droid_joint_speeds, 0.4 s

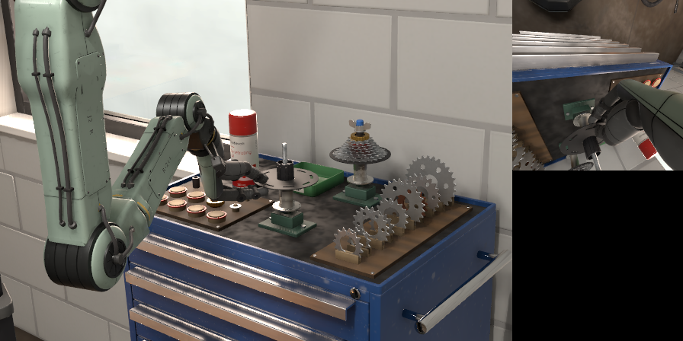R joints -40 -8 126 -6 -78 -120, 484 246 98, 93 1 -35, -30 55 -78, 0, tips 9 49 146, 30 60 150, 9 71 153, -14 52 68. Torso joints 820. Base. Camera -190 -1109 656, 42 85 -33, 89 -46 -5

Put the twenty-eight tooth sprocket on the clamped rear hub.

[0.00, 0.00, 0.00, 0.00, 0.00, 0.00, 0.73, 0.022, -0.040, 0.005, 0.000, 0.041, -0.002, 0.000, 0.017, -0.006, 0.003, -0.006, 0.024, 0.000, 0.000, 0.000, 0.000]
